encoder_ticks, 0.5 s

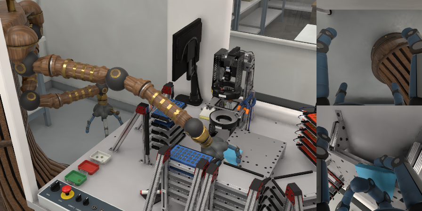R joints 22 88 125 34 96 46 14, 931 -752 883, 60 -9 -79, -5 99 -15, 81, tips 0 -127 172, 30 0 179, 0 -26 114, -47 0 179. L joints -101 57 113 117 -50 -88 66, 440 13 687, 0 0 -100, 0 -100 0, 195, tips 0 110 179, 110 0 179, 0 -110 179, -110 0 179. Torso joints 295. Camera 320 -1954 1950, 20 85 -49, 97 -23 -1
2295,3053,3468,2438,3140,2570,2204,81,0,-127,172,30,0,179,0,-26,114,-47,0,179,900,2692,3334,3383,1477,1050,2797,195,0,110,179,110,0,179,0,-110,179,-110,0,179,295

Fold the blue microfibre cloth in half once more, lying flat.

2289,3061,3470,2452,3146,2571,2152,81,0,-126,172,30,0,179,0,-26,113,-47,0,179,900,2692,3334,3383,1477,1050,2797,195,0,110,179,110,0,179,0,-110,179,-110,0,179,295
